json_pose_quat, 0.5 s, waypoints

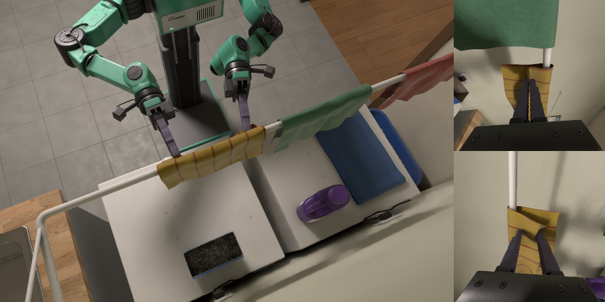R 686 -250 1508, 100 5 3, 3 0 -100, 30. L 687 -71 1508, 96 -29 3, -3 1 100, 3. Camera 948 -281 2245, -29 18 -94, 40 92 6
{"right": {"position": [0.686, -0.250, 1.508], "rotation": [0.522, -0.504, 0.479, -0.494], "gripper": 0.030}, "left": {"position": [0.687, -0.071, 1.508], "rotation": [0.576, 0.559, 0.414, 0.430], "gripper": 0.003}}

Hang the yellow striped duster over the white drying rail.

{"right": {"position": [0.686, -0.265, 1.508], "rotation": [0.523, -0.503, 0.478, -0.496], "gripper": 0.046}, "left": {"gripper": 0.000}}
